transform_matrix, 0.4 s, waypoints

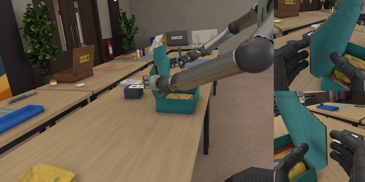R 641 -211 202, 58 80 -14, 81 -58 -1, 40, tips 0 -30 145, 23 28 146, 0 28 147, -23 27 147. L 639 176 203, 55 -82 -14, -83 -56 0, 40, tips 0 29 144, 23 -28 146, 0 -28 146, -23 -28 146. Base. Camera 297 1179 480, 38 -88 -30, -92 -37 -9
right matrix: 0.089 0.813 0.576 0.641 0.113 -0.583 0.805 -0.211 0.990 -0.006 -0.143 0.202; gripper: 0.040; thumb: 0.000 -0.030 0.145; index: 0.023 0.028 0.146; middle: 0.000 0.028 0.147; ring: -0.023 0.027 0.147
left matrix: 0.077 -0.829 0.554 0.639 -0.120 -0.559 -0.820 0.176 0.990 -0.003 -0.143 0.203; gripper: 0.040; thumb: 0.000 0.029 0.144; index: 0.023 -0.028 0.146; middle: 0.000 -0.028 0.146; ring: -0.023 -0.028 0.146
base: 0.000 0.000 0.000

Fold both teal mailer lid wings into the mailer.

right matrix: 0.089 0.812 0.576 0.641 0.113 -0.583 0.805 -0.211 0.990 -0.006 -0.143 0.202; gripper: 0.032; thumb: 0.000 -0.025 0.145; index: 0.023 0.024 0.146; middle: 0.000 0.024 0.147; ring: -0.023 0.023 0.147
left matrix: 0.078 -0.829 0.554 0.640 -0.120 -0.560 -0.820 0.177 0.990 -0.003 -0.143 0.203; gripper: 0.034; thumb: 0.000 0.026 0.144; index: 0.023 -0.025 0.146; middle: 0.000 -0.025 0.146; ring: -0.023 -0.024 0.146
